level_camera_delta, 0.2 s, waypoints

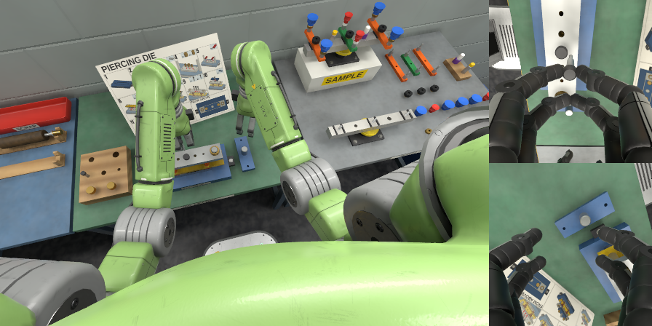R 16 645 417, 0 100 0, -27 0 -96, 61, tips 19 -38 146, 18 39 147, -18 39 147, -18 -39 147. L -183 624 341, -1 100 1, -23 -1 97, 11, tips 18 12 146, 18 -15 146, -18 -6 144, -18 7 144. Base. Head -13 67. Camera 835, 0 92 39, 100 0 0

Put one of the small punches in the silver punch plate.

R500500500500500500501t500500500i500501500m500501500r500499500 L527512493500500499489t500490496i500513495m500507497r500494497 E500500
